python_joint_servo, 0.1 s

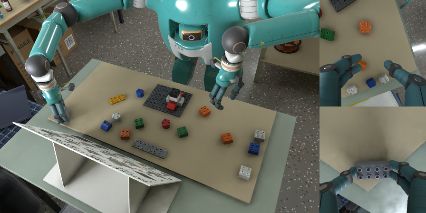R joints 95 69 -65 71 90 -88 -17, 611 -360 30, 0 0 -100, 76 65 0, 59, tips 0 -38 145, 12 38 146, -12 38 147. L joints 126 84 -89 120 106 -83 27, 441 229 127, 0 0 -100, -82 57 0, 44, tips 0 31 146, 12 -30 147, -12 -30 147. Torso joints 384. Base. Camera 1056 305 784, -59 -31 -75, -38 92 -8
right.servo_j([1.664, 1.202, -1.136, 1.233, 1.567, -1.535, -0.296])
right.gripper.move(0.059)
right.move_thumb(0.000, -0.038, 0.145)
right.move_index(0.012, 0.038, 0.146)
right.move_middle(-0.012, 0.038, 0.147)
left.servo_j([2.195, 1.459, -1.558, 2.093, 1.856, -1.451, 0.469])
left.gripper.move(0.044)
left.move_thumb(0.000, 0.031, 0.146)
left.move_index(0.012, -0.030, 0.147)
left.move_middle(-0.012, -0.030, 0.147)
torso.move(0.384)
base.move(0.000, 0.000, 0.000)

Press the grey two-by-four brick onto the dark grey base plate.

right.servo_j([1.665, 1.202, -1.136, 1.233, 1.568, -1.537, -0.296])
right.gripper.move(0.044)
right.move_thumb(0.000, -0.027, 0.143)
right.move_index(0.012, 0.028, 0.145)
right.move_middle(-0.012, 0.028, 0.146)
